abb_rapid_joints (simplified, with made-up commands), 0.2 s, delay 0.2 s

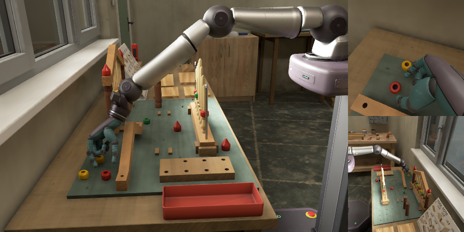R joints 1 87 15 38 23 28 -9, 782 157 60, -14 50 -85, 98 -1 -17, 27, tips 15 17 124, 15 76 126, 6 43 74, -10 41 66, -21 39 60. Torso joints 730. Base. Camera 583 987 510, -2 -94 -35, -100 3 -3
MoveAbsJ [1.2,86.7,14.6,38.4,23.0,27.9,-8.8], v10, fine, tool0;
g_MoveTo 27.2;
Set_thumb [14.7,17.3,124.2];
Set_index [15.2,75.8,125.8];
Set_middle [5.9,43.1,73.6];
Set_ring [-9.6,40.7,65.7];
Set_little [-21.5,38.8,59.6];
Set_torso [730.1];
Set_base [0.0,0.0,0.0];

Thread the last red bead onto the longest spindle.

MoveAbsJ [-0.8,91.5,14.9,34.3,23.2,26.7,-8.5], v100, fine, tool0;
g_MoveTo 27.4;
Set_thumb [14.9,17.7,124.2];
Set_middle [5.9,43.1,73.7];
Set_little [-21.3,38.7,59.6];
